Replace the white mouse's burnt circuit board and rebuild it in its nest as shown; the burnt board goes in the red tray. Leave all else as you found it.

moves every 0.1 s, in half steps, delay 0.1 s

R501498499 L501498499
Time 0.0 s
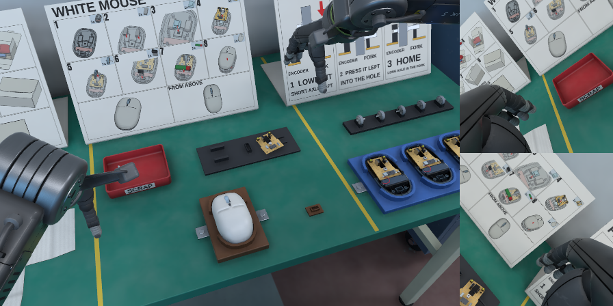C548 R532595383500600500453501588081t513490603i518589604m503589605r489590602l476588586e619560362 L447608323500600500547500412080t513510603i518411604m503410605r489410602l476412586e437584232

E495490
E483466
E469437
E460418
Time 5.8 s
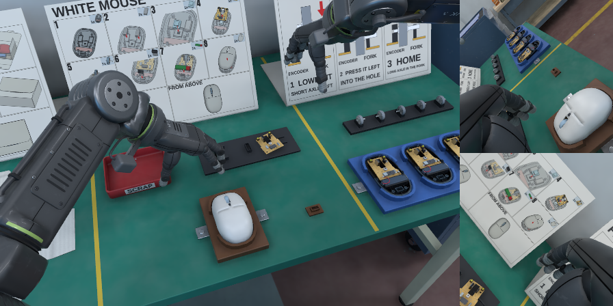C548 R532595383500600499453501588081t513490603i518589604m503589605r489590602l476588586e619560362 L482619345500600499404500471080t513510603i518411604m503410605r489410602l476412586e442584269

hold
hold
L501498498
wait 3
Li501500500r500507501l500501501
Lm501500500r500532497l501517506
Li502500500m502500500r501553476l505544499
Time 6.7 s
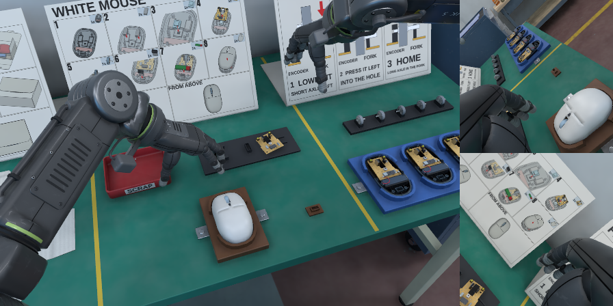C548 R532595383500600499453501588081t513490603i518589604m503589605r489590602l476588586e619560362 L482618345500600499404500471080t513510603i518411604m503410605r489415603l476413586e442584269

Lr502545460l506552476
Lr501522459l504534460
Lr501504477l501510469
Ll500499485
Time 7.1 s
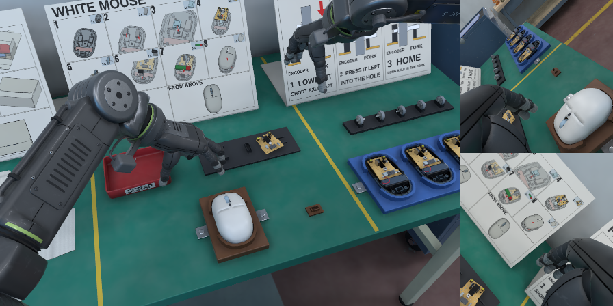C548 R532595383500600499453501588081t513490603i518589604m503589605r489590602l476588586e619560362 L482618345500600499404500471080t513511603i520411604m505410605r491467561l482468559e442584269

Lr500499497
L513508492t500496501i500504501m500505500l500500497e498494496
L536522483t500492502i500507502m500504501e496490492
L556536475502500501500t500499500i500503501m500501500
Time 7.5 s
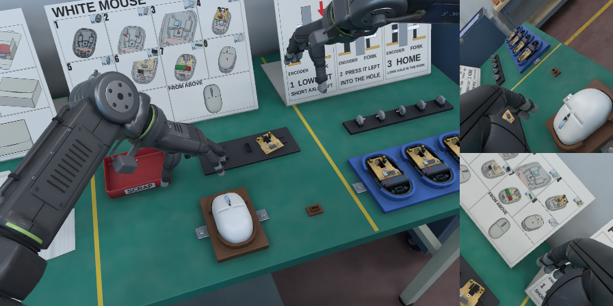C548 R532595383500600499453501588081t513490603i518589604m503589605r489590602l476588586e619560362 L483619344500600499404500471080t513508604i520414605m505413605r491466556l482467550e442584269

L566544471t500499500m500501500
L568546469
L566546468
L553542473
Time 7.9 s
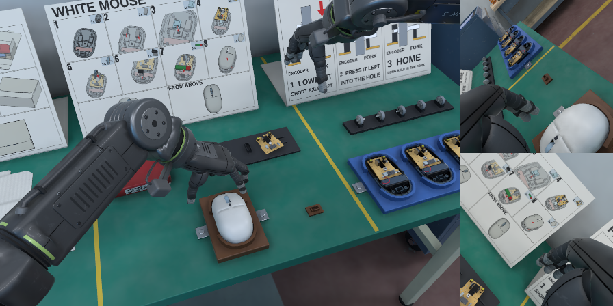C548 R532595383500600499453501588081t513490603i518589604m503589605r489590602l476588586e619560362 L494627340499600500404499471079t513506604i520415606m505415605r491466555l482467550e442584268

L533540484
L513536492
L504536498
L499530497
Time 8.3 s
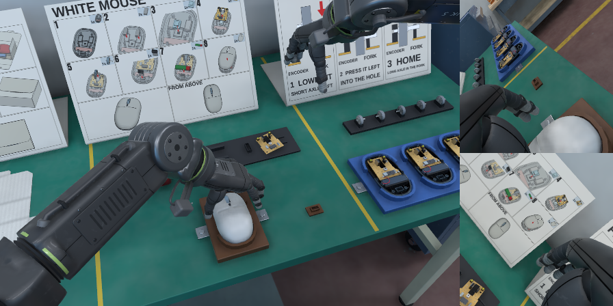C548 R532595383500600499453501588081t513490603i518589604m503589605r489590602l476588586e619560362 L499634337499600500404499471078t513506604i520415606m505415605r491466555l482467550e442587268

hold
hold
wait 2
L503506499t500498501
L503514499t500492501i500502500m500503500r500500499
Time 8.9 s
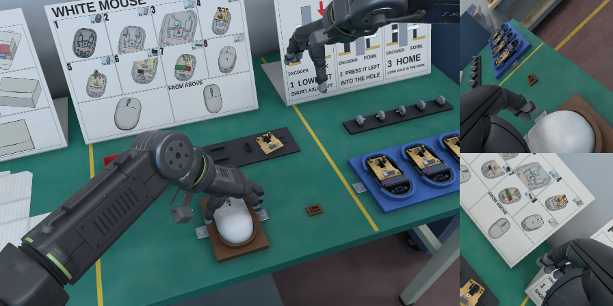C548 R532595383500600499453501588081t513490603i518589604m503589605r489590602l476588586e619560362 L499637337499600500404499471078t513506604i520415606m505415605r491466555l482467550e442589267

L503522499t500498500i500501500m500502500r500501500
L503522499t500497500i500501500
L503514499t500491501i500505501m500505500r500500498l501500499
Lt500502500i500501500m500501500r500499500l501500500
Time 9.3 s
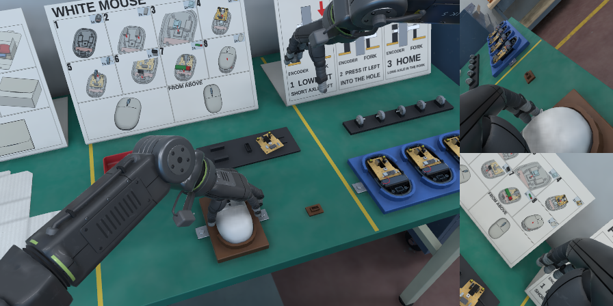C548 R532595383500600499453501588081t513490603i518589604m503589605r489590602l476588586e619560362 L499640337499600500404499471072t513502605i520417606m505417605r491467555l482467550e442591268

Lt500505499r500500501
Lt500506499m500498500l500500501
L501500498t500503499
Lt500498500i500501500m500502500
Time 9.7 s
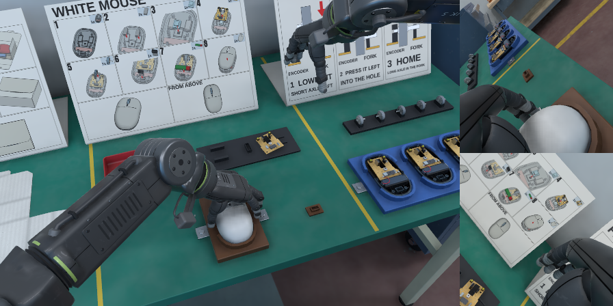C548 R532595383500600499453501588081t513490603i518589604m503589605r489590602l476588586e619560362 L499641337499600500404499471073t513504605i520418606m505418605r492466556l482467550e442591268

Lt500495500i500503500m500505500
Lt500495500
Lt500496500i500503500m500505500
Lt500495500i500503500m500505500
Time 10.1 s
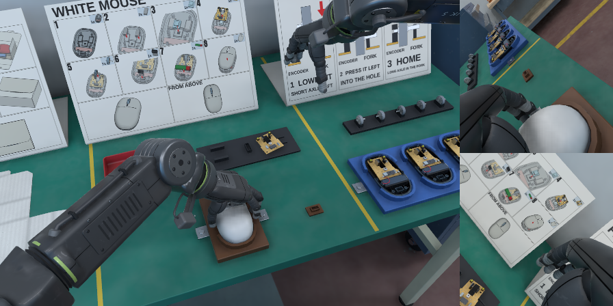C548 R532595383500600499453501588081t513490603i518589604m503589605r489590602l476588586e619560362 L499641337499600500404499471067t513500605i520421606m505422605r491466556l482467550e442591268

Lt499500500i500503500m500505500
Lt500501500i500503500m500505500
Li500503500m500500499
Li500503500m500499500
Li500503500
Lt500499500i500498500
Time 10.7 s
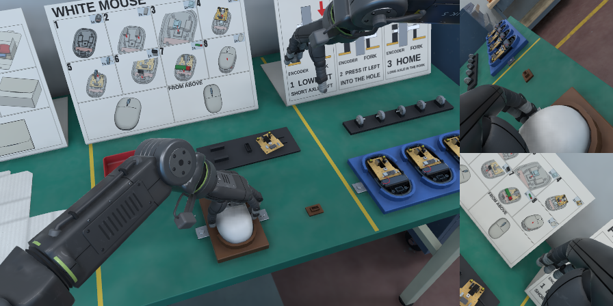C548 R532595383500600499453501588081t513490603i518589604m503589605r489590602l476588586e619560362 L499641337499600500404499471063t513501604i520425606m505425606r491466556l482467550e442591268

Lt500492501i500501500m500504500r500500499l500500499
Lt500484501i500505500m500508499r500500497l500500498
Lt501480500i499509500m500510499l501500498
Lr500500497l501500498
L501498498l501499498
L503496499r500500498
L501494498i500508500r500500498l500500498
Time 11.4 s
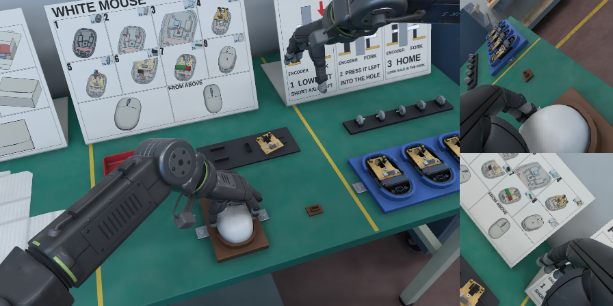C548 R532595383500600499453501588081t513490603i518589604m503589605r489590602l476588586e619560362 L499641337499600500404499471059t513498605i519426606m505426606r492466552l482466547e442591268

Lr500500498l500500498
L501492498
L501494498500498500500t500482499r500499498l500500498
L501494498
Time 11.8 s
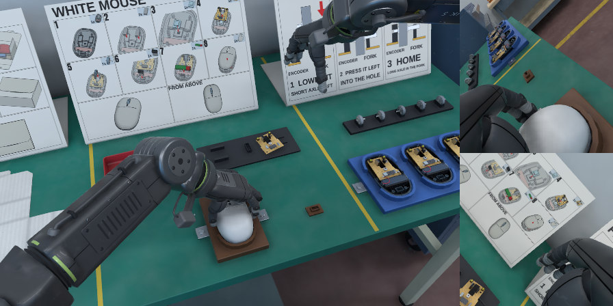C548 R532595383500600499453501588081t513490603i518589604m503589605r489590602l476588586e619560362 L499640337499600500404499471059t513498605i520426606m505426606r492467550l482466545e442591268

L501494498
hold
L501494498r500499499l500499499
L501494498
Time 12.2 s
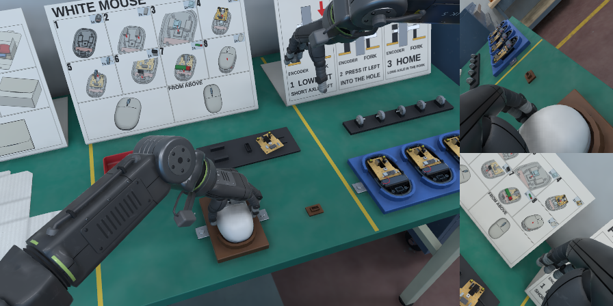C548 R532595383500600499453501588081t513490603i518589604m503589605r489590602l476588586e619560362 L499639337500600500405500470059t513498605i520426606m505426606r492466548l482466543e442591268

hold
L501496498
Lr500499499l500499500
hold
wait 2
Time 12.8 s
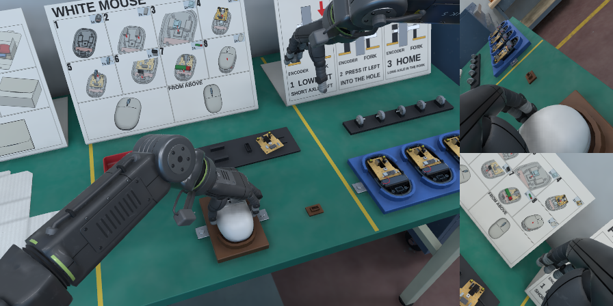C548 R532595383500600499453501588081t513490603i518589604m503589605r489590602l476588586e619560362 L499639338500600500405500470059t513498605i520426606m505426606r492464547l481465543e442591268

hold
L502500497
L502502497
L501504498
L501504498
L501504498
L502504497
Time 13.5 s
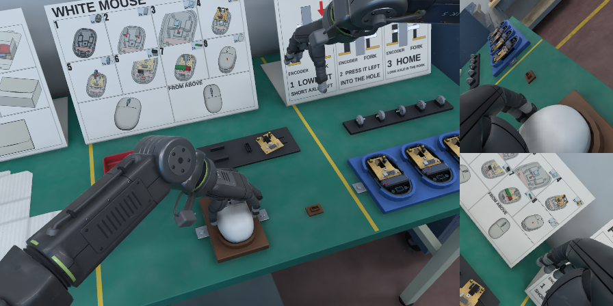C548 R532595383500600499453501588081t513490603i518589604m503589605r489590602l476588586e619560362 L499639337500600500405499470059t513498605i520426606m505426606r492464547l481465543e442591268

L501504498
L501504498
L501506498
hold
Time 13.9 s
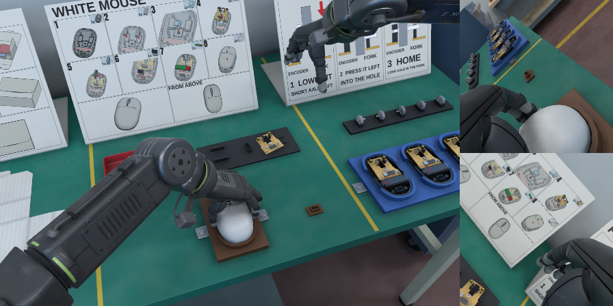C548 R532595383500600499453501588081t513490603i518589604m503589605r489590602l476588586e619560362 L499640337500600500405500470059t512498605i520426606m505426606r492464547l481465543e442591268

hold
hold
Lt502482500
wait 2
Lt501491500i500504500m500505499
Lt499500500i500499500m500500501
Lt500501500m500499500
Lt500501500i500498500m500498500
Lt500501500i500498500m500498499
L501500498t500502500i500497500m500497500
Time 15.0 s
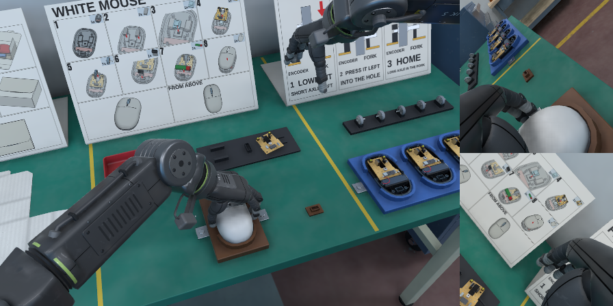C548 R532595383500600499453501588081t513490603i518589604m503589605r489590602l476588586e619560362 L499641337500600500405499470064t512501604i520424606m505424606r492464547l481465543e442592268

Lt500503500i500497500m500496500
Li500497500m500495500r500500501l500500501
Lt501500500i500497500r500501504l500501503
Lr500501503l501502504
Lr500502505l501503504
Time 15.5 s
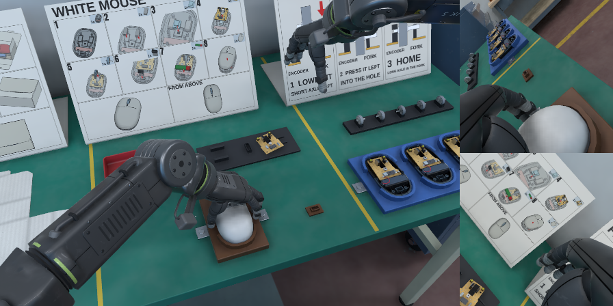C548 R532595383500600499453501588081t513490603i518589604m503589605r489590602l476588586e619560362 L499641337499600500405499470071t512503604i520420606m505419605r492464548l481465544e442592268

Lr500500503l501501504
Lr500500503
Lr500500502l500500502
Lr500501502
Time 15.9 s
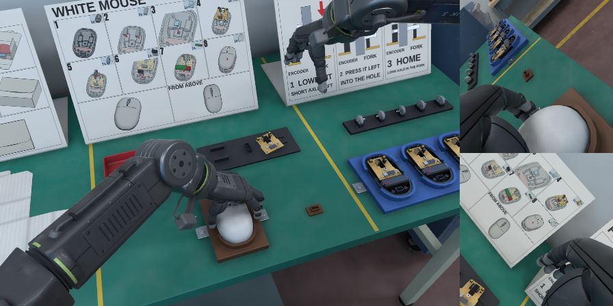C548 R532595383500600499453501588081t513490603i518589604m503589605r489590602l476588586e619560362 L499641337499600500405499470071t513502604i520419606m505419605r492465553l482467549e442592268

Li500499500
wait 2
L499494497
L499490497
L499488497
hold
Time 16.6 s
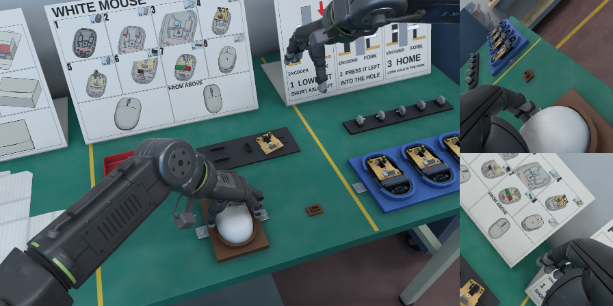C548 R532595383500600499453501588081t513490603i518589604m503589605r489590602l476588586e619560362 L499640337500600500405500470071t513502604i520418606m505419605r492466555l482467550e442591267

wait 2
Lt500497500i500502500m500503500
Lt500495500i500504500m500505500
Lt500495500
Lt500495500i500503500m500505500
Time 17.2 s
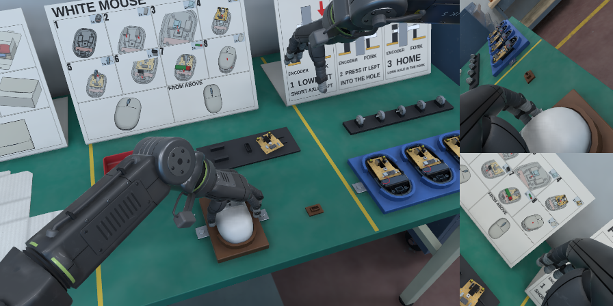C548 R532595383500600499453501588081t513490603i518589604m503589605r489590602l476588586e619560362 L499640337500600500405500470066t513500605i520421606m505421605r492466555l482467550e442591267

Lt499500500i500503500m500505500
Lt500501500i500503500m500505500
Li500503500m500499500
Li500503500m500499500
Li500504500
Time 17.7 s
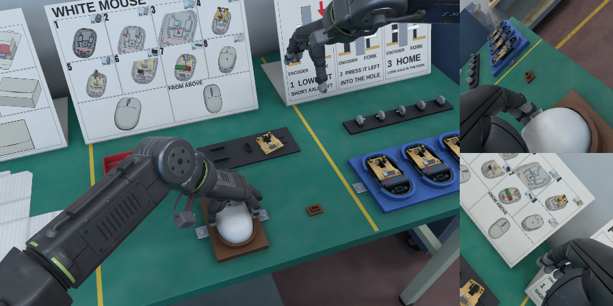C548 R532595383500600499453501588081t513490603i518589604m503589605r489590602l476588586e619560362 L499640337499600500405499470062t513500604i520425606m505425606r492466555l482467550e442591267

Lt500497501i500499500m500501500
Lt500491501i500502500m500504500r500500499l500500499
Lt500485500i499505500m500507499r500500497l500500498
Lt501484500i499508500m500508499l501500498
Ll501499498
Lm500508499r500500498l501499498
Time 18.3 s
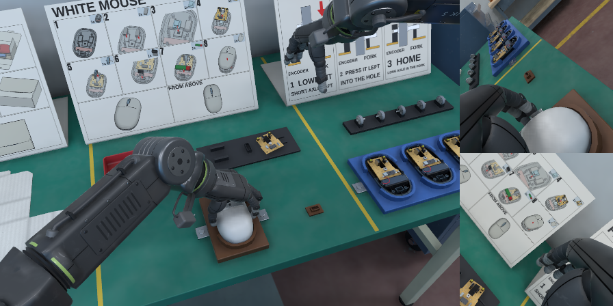C548 R532595383500600499453501588081t513490603i518589604m503589605r489590602l476588586e619560362 L499640337499600500405499470058t513497605i520426606m505426605r492466552l482467548e442591267

L501498498r500500498l500500498
L501496498r500500498l500500498
hold
L499494497r500500498l500500498
L499494497
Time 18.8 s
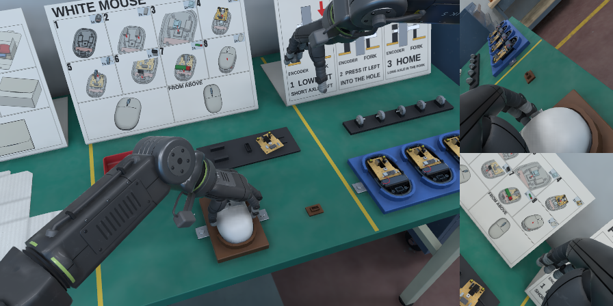C548 R532595383500600499453501588081t513490603i518589604m503589605r489590602l476588586e619560362 L499639337499600500405499470058t513497605i520426606m505426605r492466550l482467545e442591267

L501492498
L501492498t500485499r499499499l500499499
hold
L501494498
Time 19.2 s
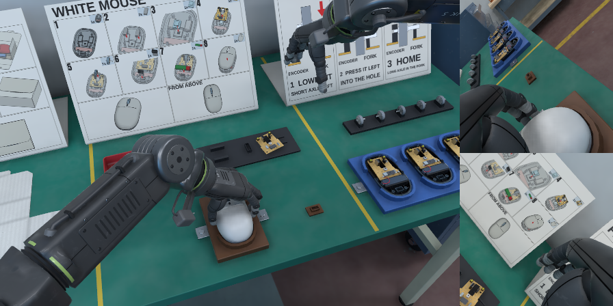C548 R532595383500600499453501588081t513490603i518589604m503589605r489590602l476588586e619560362 L499638337500600500405499470058t513497605i520426606m505426605r492466548l482466543e442591267

hold
Lr500499499l500499499
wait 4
L501500498
L501502498
